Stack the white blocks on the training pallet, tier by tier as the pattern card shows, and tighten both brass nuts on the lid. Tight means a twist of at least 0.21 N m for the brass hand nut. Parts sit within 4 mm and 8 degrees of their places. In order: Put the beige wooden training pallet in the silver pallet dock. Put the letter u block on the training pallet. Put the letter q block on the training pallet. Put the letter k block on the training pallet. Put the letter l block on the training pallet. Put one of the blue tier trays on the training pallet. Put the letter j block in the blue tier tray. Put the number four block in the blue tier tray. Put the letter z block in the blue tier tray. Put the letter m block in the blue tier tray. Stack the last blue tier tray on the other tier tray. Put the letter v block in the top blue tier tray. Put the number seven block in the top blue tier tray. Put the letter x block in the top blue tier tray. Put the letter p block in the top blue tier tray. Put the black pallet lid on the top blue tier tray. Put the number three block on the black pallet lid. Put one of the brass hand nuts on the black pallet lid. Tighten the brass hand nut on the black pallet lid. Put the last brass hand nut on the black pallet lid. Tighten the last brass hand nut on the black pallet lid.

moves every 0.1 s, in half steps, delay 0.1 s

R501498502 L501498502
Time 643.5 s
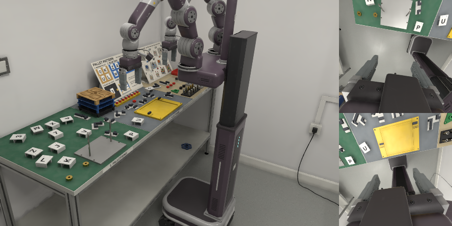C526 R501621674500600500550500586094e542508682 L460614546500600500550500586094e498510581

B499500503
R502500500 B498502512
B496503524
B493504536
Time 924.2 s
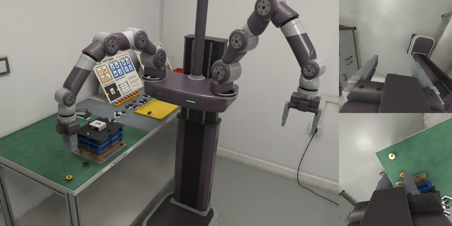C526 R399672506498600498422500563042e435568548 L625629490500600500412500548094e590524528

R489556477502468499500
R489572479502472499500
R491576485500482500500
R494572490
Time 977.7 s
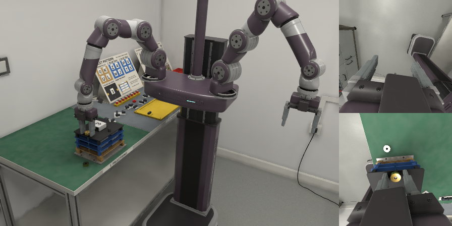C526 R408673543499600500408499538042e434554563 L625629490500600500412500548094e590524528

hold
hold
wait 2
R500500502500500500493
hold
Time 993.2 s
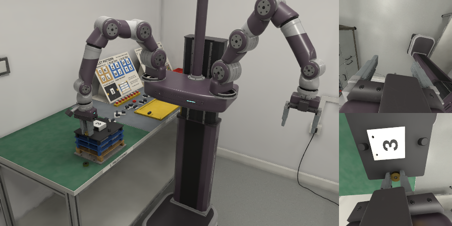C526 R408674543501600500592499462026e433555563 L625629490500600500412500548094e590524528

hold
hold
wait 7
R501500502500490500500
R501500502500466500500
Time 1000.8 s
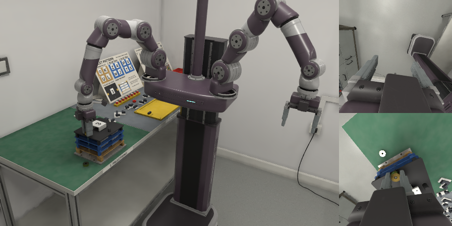C526 R408673543499600501438499578026e434554563 L625629490500600500412500548094e590524528

R500498502500580500500
R500498502500580500500
R500498502500580500500
R500498502500580500500
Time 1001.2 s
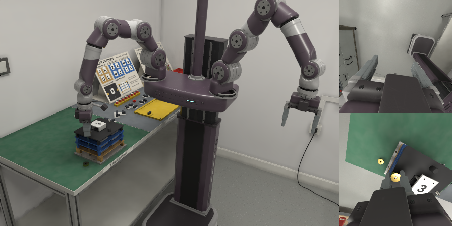C526 R408673543500600501493499600026e434554563 L625629490500600500412500548094e590524528

R500498502500580500500
R500498502500580500500
R500498502500580502500
R500498502500580502500
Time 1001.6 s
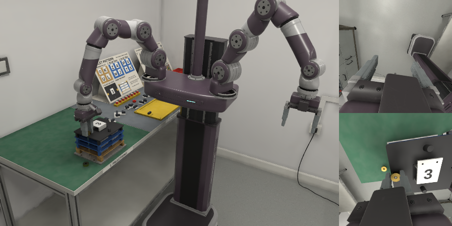C526 R408674543500600501550499586026e434555563 L625629490500600500412500548094e590524528

R500498502500580500500
R500498502500580500500
R500498502500580500500
R500498502500580500500
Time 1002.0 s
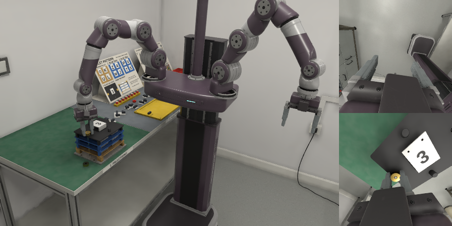C526 R408674543501600501590499543026e434555563 L625629490500600500412500548094e590524528

R500498502500580500500
R500498502500580502500
R500498502500580502500
R500500502500566500500
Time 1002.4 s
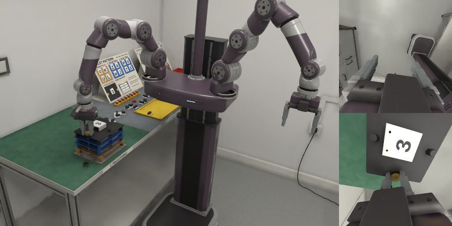C526 R408674543501600501599499485026e433555563 L625629490500600500412500548094e590524528

R500498502500536500500
hold
hold
R500498502498500500516
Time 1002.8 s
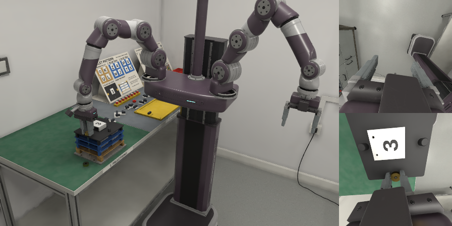C526 R409674543501600501593499462026e433555563 L625629490500600500412500548094e590524528

hold
R501500504500500500500
R501500502
hold
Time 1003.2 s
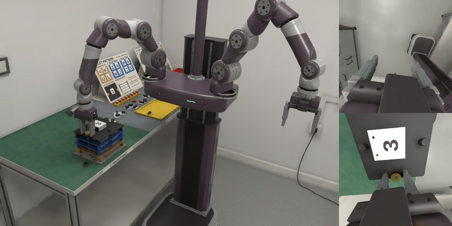C526 R409674543501600500592499462042e433555563 L625629490500600500412500548094e590524528

hold
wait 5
R500498502500500500493
hold
R500500502500500500493
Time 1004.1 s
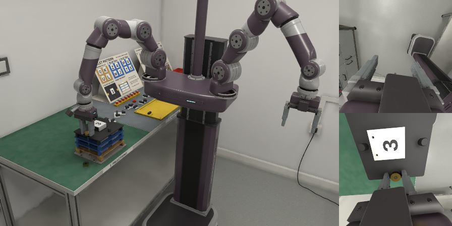C526 R408674543501600500593499462035e433555563 L625629490500600500412500548094e590524528

hold
R501498502500500500493
hold
hold
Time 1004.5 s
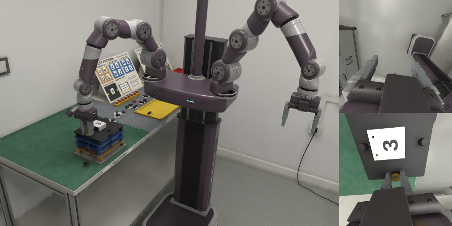C526 R408674543501600500593499462026e433555563 L625629490500600500412500548094e590524528

hold
R499498504500500500493
R499498504500500500504
hold
R500498502
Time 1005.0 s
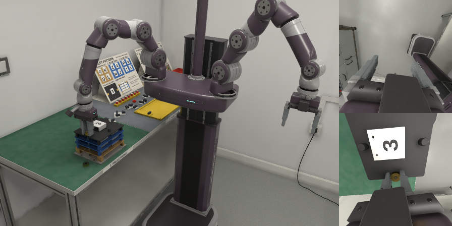C526 R408674543501600500593499462026e433555563 L625629490500600500412500548094e590524528

hold
hold
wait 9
R500498502500500500515
hold
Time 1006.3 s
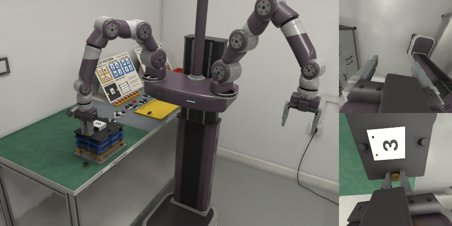C526 R408674543501600500593499462028e433555563 L625629490500600500412500548094e590524528

hold
hold
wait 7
R501500502500490500500
R501500502500466500500
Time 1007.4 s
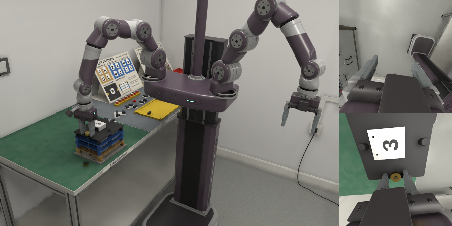C526 R408674543501600501593499463041e433555563 L625629490500600500412500548094e590524528

R500498502498446500500
R500498502498440500500
R500500502500438500500
R501500502500438500500
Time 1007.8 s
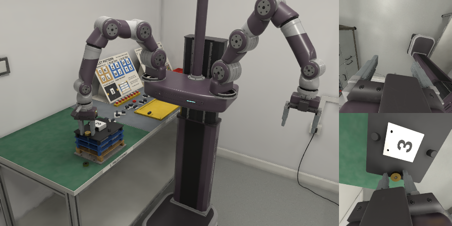C526 R409674543501600500600499501041e433555563 L625629490500600500412500548094e590524528

R500498502500438500500
R500498502498438500500
R500498502498438500500
R500498502500438500500
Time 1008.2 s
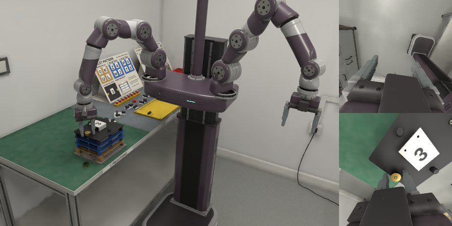C526 R408674543501600500589499546041e433555563 L625629490500600500412500548094e590524528

R500500502500440500500
R500500502500440500500
R501498502500438500500
R501498502498438500500
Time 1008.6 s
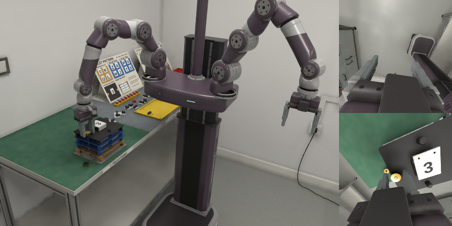C526 R408674543500600501559499581041e433555563 L625629490500600500412500548094e590524528

R501500502498438500500
R500498502500438500500
R500498502500438500500
R500498502500438500500
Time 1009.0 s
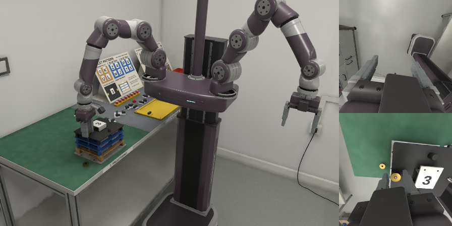C526 R408674543500600500516500599041e434555563 L625629490500600500412500548094e590524528

R500500502500440500500
R500500502500440500500
R500498502500438500500
R500498502498438500500
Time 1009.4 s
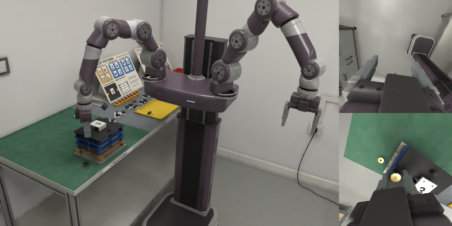C526 R408674543500600500471500596041e434555563 L625629490500600500412500548094e590524528

R500498502498438500500
R500500502500438500500
R500500502500438500500
R500498502500438500500
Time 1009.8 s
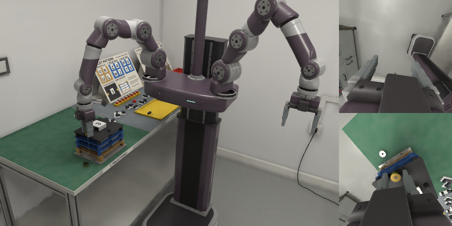C526 R408674543500600500431500572041e433555563 L625629490500600500412500548094e590524528

R499498504500438500500
R501498504500448500500
R501500502500472500500
hold
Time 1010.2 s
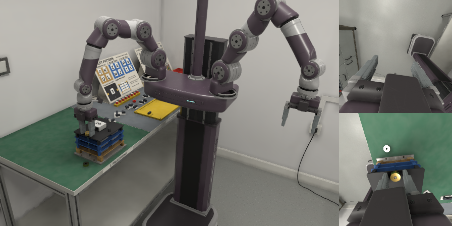C526 R408674543500600500408500539041e433555563 L625629490500600500412500548094e590524528

hold
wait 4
R500498502500500500493
hold
R500498502500500500493
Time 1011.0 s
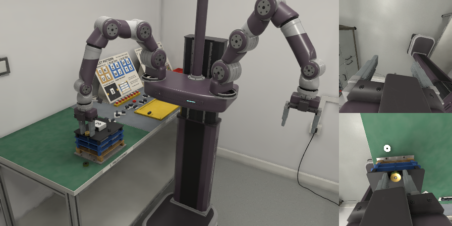C526 R408674543500600500407500538037e433555563 L625629490500600500412500548094e590524528

R501498502500500500493
R501498502500500500493
R500500502500500500493
hold
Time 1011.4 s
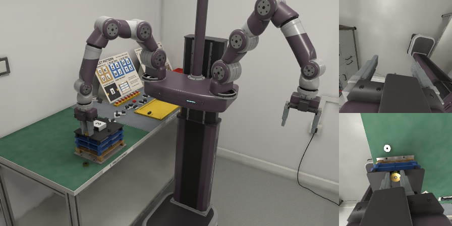C526 R408674543500600500407500538026e434555563 L625629490500600500412500548094e590524528

R500500502498500500493
R500500502498500500504
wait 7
R500498502
hold
hold
